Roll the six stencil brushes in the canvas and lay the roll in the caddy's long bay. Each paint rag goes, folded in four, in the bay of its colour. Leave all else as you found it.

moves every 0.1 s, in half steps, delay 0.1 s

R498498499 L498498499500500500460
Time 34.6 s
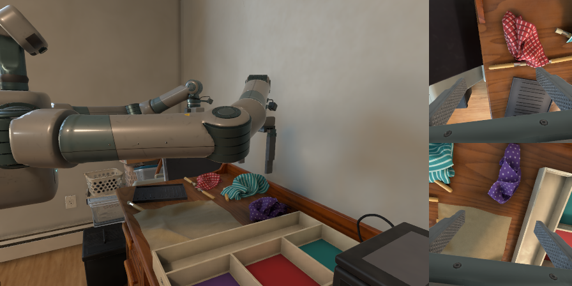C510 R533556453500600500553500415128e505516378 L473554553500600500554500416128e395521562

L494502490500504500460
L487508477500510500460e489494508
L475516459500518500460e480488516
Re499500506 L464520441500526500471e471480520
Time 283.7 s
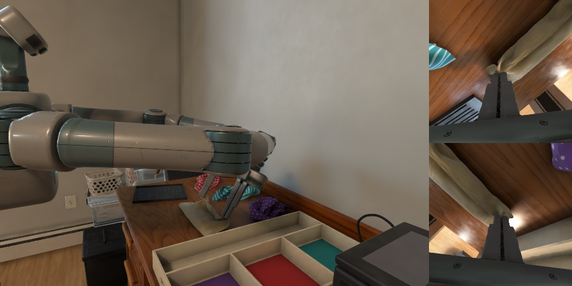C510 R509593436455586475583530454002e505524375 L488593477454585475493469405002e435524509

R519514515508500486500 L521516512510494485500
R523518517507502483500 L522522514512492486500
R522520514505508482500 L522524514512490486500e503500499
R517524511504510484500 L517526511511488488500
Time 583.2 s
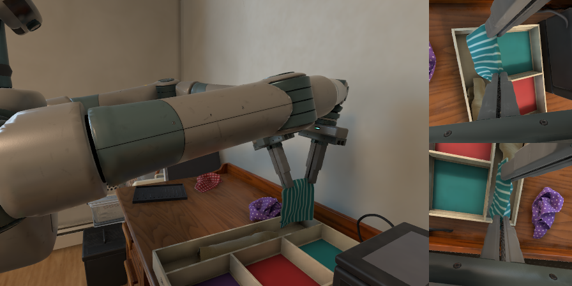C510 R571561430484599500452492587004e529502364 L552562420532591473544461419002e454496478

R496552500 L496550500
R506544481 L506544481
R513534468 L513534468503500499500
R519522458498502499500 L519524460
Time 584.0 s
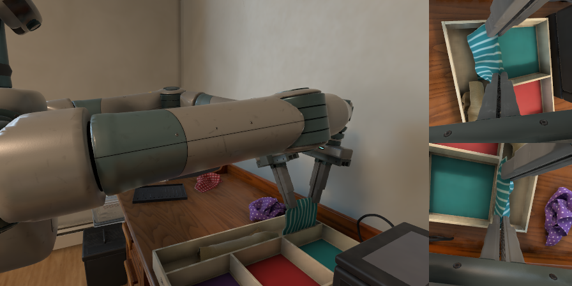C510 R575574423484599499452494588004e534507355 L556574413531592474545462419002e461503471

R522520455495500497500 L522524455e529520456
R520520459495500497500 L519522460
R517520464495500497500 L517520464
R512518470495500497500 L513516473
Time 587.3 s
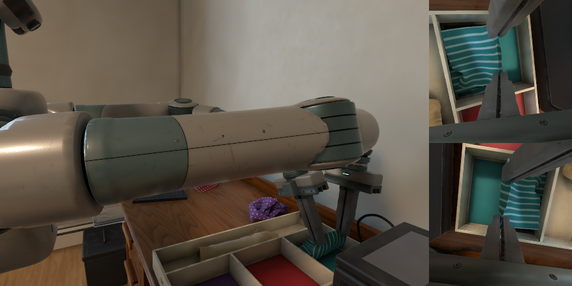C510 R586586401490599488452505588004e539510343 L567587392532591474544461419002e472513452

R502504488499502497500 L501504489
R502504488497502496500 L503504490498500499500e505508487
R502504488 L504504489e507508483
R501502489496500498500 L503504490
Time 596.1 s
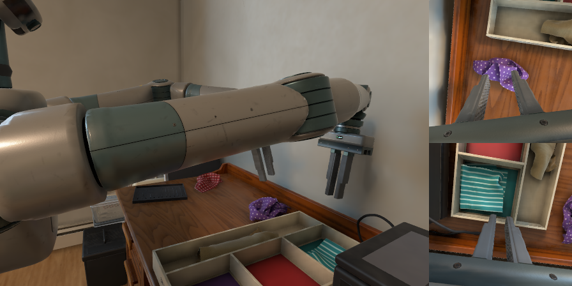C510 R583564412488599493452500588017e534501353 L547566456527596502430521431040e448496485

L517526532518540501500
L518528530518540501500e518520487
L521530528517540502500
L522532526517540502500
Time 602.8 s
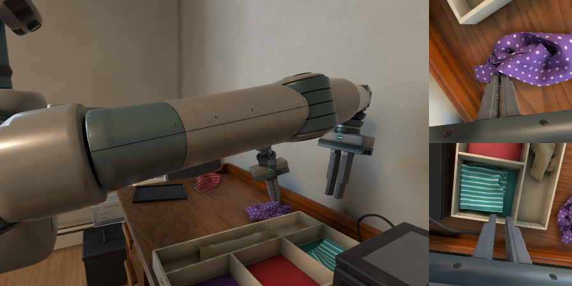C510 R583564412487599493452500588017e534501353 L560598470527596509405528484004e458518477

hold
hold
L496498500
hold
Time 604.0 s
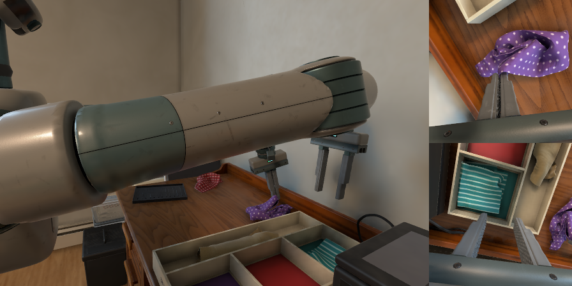C510 R577562411493600499441497581050e538497340 L558589470527596509405528484002e457513479

R447490493521464495500 L469420506496494503500e481460514
R449490497521462500500 L464422508495490504500e482458513
R452492501520460502500 L458424511494488503500e479460518
R452494501519460503500 L454426513494488503500e470462522
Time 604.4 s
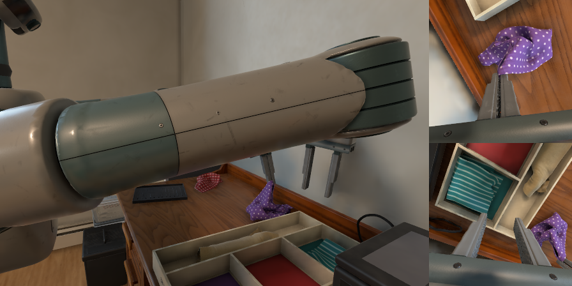C510 R567560410495599512422489562050e541495321 L552573471525596508406526478002e451502484

R452494504517460502500 L447426517494488503500e466460525
R451494507517460502500 L443428517494488503500
R450496509518460501500 L439428515494488503500
R451496510518460501500 L439428515494490506500
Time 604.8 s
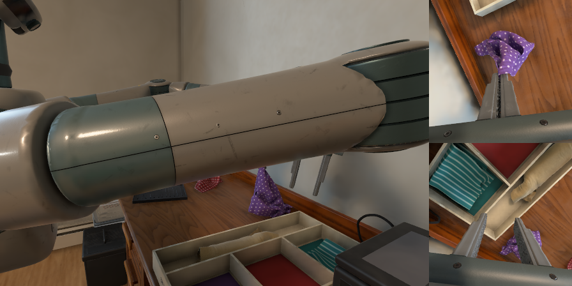C510 R559559411490597521409483538050e542498314 L542560475524597506408524470002e442494490

R451498510518460501500 L439432512494490506500
R452496513517460502500 L440436510493490505500
R450498512520462502500 L436440508493490505500e457468520
R448498512520462502500 L435442510493492505500e458468518
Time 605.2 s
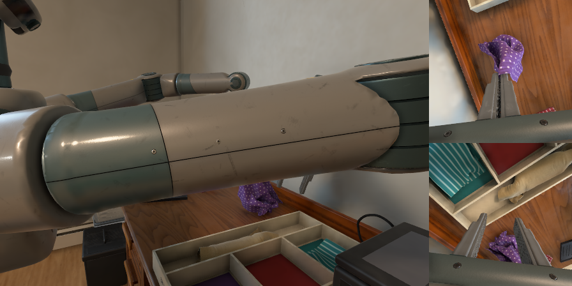C510 R551559413484595528403480515050e542501311 L533549476521598504409521465002e436489493

R447498514523464499500 L432442508493492505500
R446500516527466497500 L429442504492492507500
R446502520530468496500 L426442503492492507500
R446506520531470497500 L428444499493492505500
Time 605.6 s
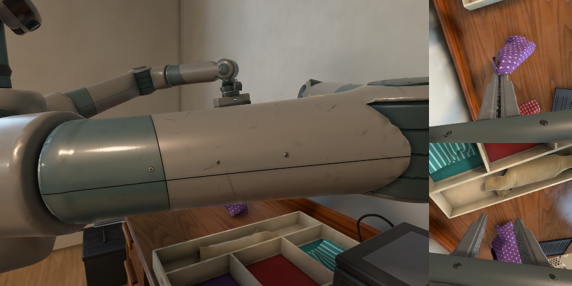C510 R540559416478589539403482487050e543507305 L519538478517598500411516458002e424482499

R444508524531470497500 L428446495493492505500
R443510526531470497500e501540485 L427450492492492507500e455476512
R442510527531470497500 L424454488491490509500
R443512528530470496500 L424458488488490509500
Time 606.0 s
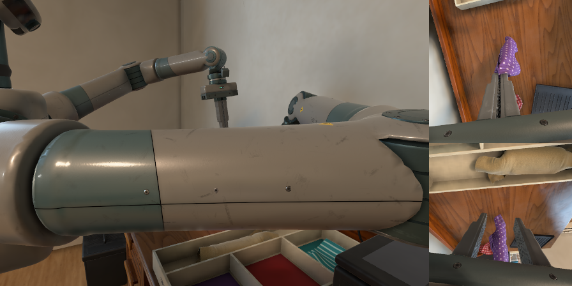C510 R530561421471581551407489465050e543514302 L505528477514599496413511453002e414477502

R446512527527472497500 L425464486487490511500
R453510527524476497500 L433470486487492511500
R462508523520480497500 L446476486491494509500
R473506515514486499500 L463482489494496506500
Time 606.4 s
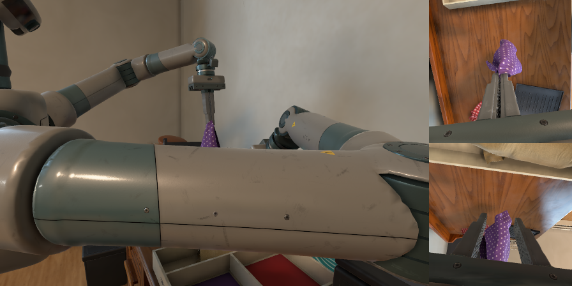C510 R522563426464573558414498450050e544522302 L493523475509599490415503448002e407476504

R485502507509492500500 L477488492
R492500502
L496498498499500502500
hold
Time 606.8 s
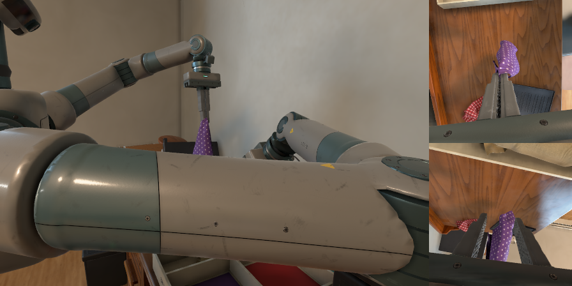C510 R520564427462571559415500447050e544524302 L491521474508599489415501447002e406476505

hold
hold
hold
hold
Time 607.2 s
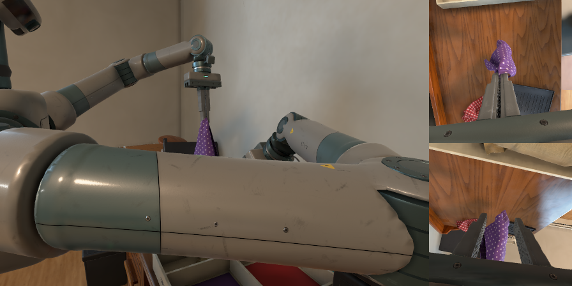C510 R520564427462571559415500447050e544524302 L491522474507599488415500447002e406476504

hold
R501500498 L499498497
hold
hold
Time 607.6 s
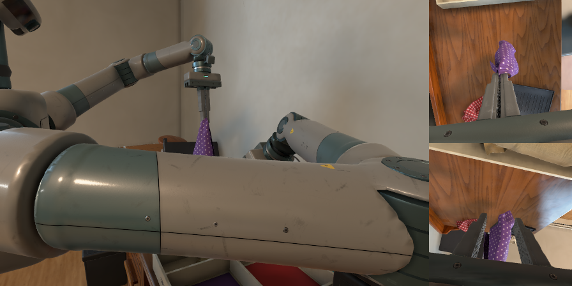C510 R520564427462571559415500447050e544524302 L491522474507599488415500447002e406476504

hold
hold
hold
hold
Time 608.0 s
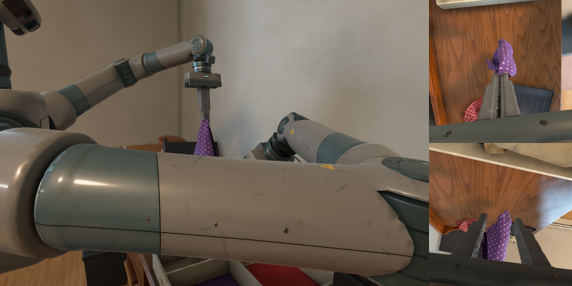C510 R520564427462571559415500447050e543524302 L491522474507599488415500447002e406476504

hold
hold
hold
hold
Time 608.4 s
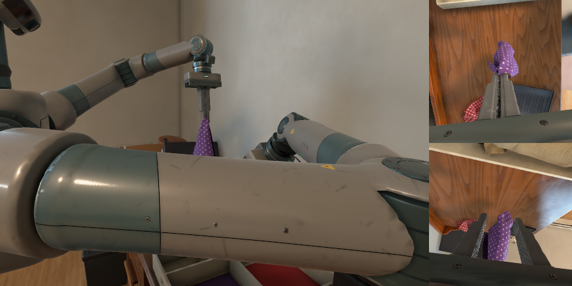C510 R520564427462571559415500447050e543524302 L491522474507599488415500447002e406476504

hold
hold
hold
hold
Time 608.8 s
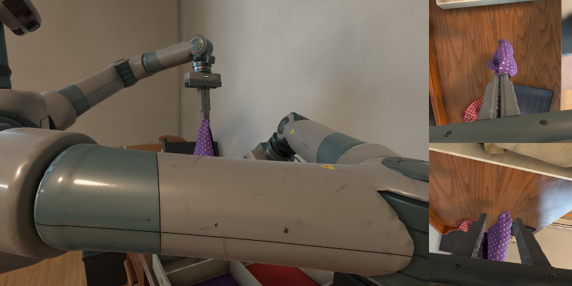C510 R520564427462571559415500447050e543524302 L491522474507599488415500447002e406476504

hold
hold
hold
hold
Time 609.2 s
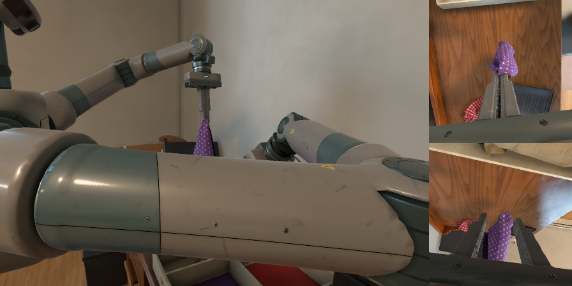C510 R520564427462571559415500447050e543524302 L491522474507599488415500447002e406476504

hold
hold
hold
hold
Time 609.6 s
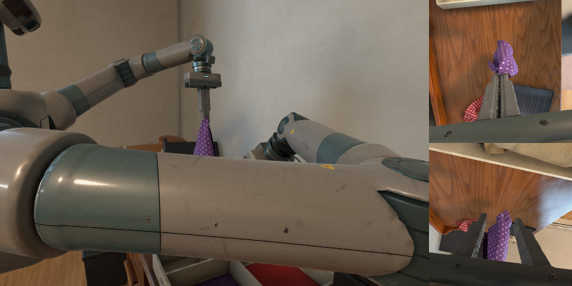C510 R520564427462571559415500447050e543524302 L491522474507599488415500447002e406476504

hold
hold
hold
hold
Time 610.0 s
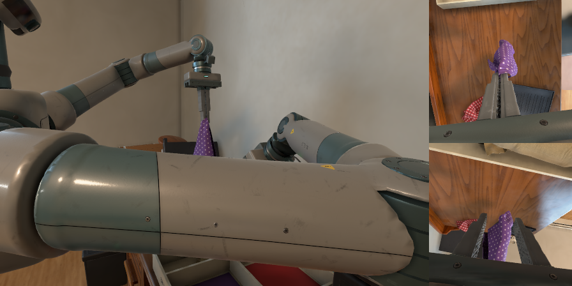C510 R520564427462571559415500447050e543524302 L491522474507599488415500447002e406476504

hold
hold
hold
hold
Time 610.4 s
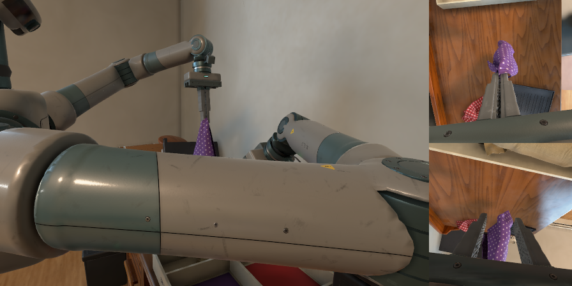C510 R520564427462571559415500447050e543524302 L491522474507599488415500447002e406476504

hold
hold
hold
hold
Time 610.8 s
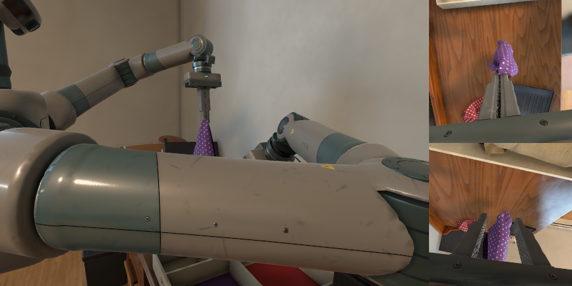C510 R520564427462571559415500447050e543524302 L491522474507599488415500447002e406476504

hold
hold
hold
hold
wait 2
